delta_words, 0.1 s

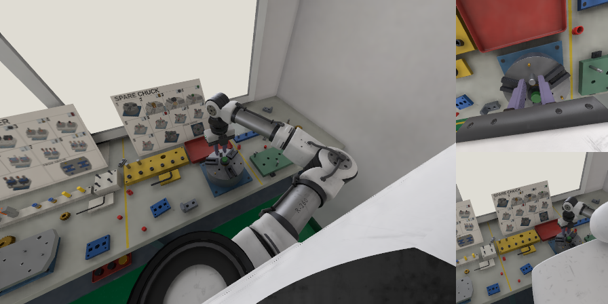R -32 495 442, 0 100 0, 90 0 43, 25. Base. Head -26 49. Camera 1460, 0 75 66, 100 0 0

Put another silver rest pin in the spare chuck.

R left 4 up 25 near 1 tipaway 0 open 5 B500500500
